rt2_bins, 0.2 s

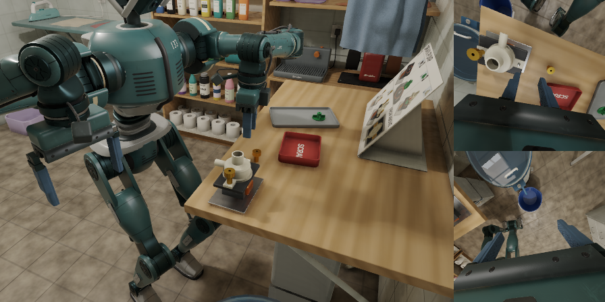R 382 -381 215, 0 0 -100, 0 -100 0, 110. L 417 39 152, -1 0 -100, -39 92 0, 38. Base. Camera 857 -560 560, -55 64 -54, 76 65 0

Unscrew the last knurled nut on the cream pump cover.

0 128 128 128 128 128 128 0 139 95 127 128 127 47 167 128 128 128
